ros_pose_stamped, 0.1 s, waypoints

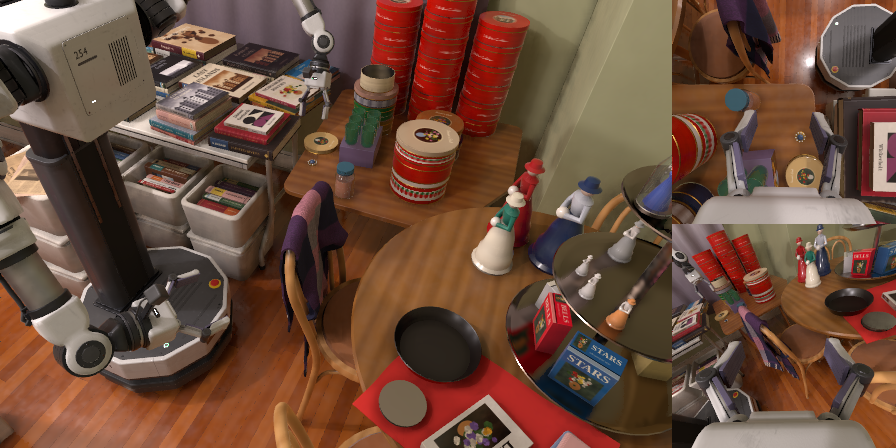R 626 -361 1007, 41 88 -24, 85 -47 -25, 96. L 470 437 938, 7 -47 -88, -100 1 -9, 67. Camera 1000 -760 1671, -25 69 -68, 93 37 4
right_pose: {position: {x: 0.6262, y: -0.3614, z: 1.0069}, orientation: {x: -0.716, y: -0.331, z: -0.472, w: 0.395}}
right_gripper: {position: 0.0960}
left_pose: {position: {x: 0.4702, y: 0.4365, z: 0.9380}, orientation: {x: 0.672, y: -0.698, z: 0.201, w: 0.141}}
left_gripper: {position: 0.0674}

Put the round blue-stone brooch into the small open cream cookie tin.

right_pose: {position: {x: 0.6263, y: -0.3609, z: 1.0068}, orientation: {x: -0.715, y: -0.331, z: -0.472, w: 0.395}}
left_pose: {position: {x: 0.4796, y: 0.4368, z: 0.9073}, orientation: {x: 0.656, y: -0.717, z: 0.209, w: 0.110}}
left_gripper: {position: 0.0675}
